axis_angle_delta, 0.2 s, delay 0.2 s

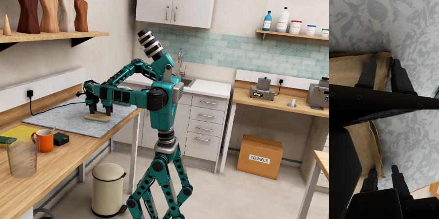R 451 -144 24, 2 -34 -94, 5 -94 34, 30. L 561 -121 25, 2 -34 -94, 6 -94 34, 30. Camera -297 1575 677, 20 -93 -30, -97 -24 10

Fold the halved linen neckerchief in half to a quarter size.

right position: -0.1 -0.5 -0.1; rotation: 1.00 0.04 0.00 7.7; gripper: 3.0
left position: 0.0 0.2 -0.1
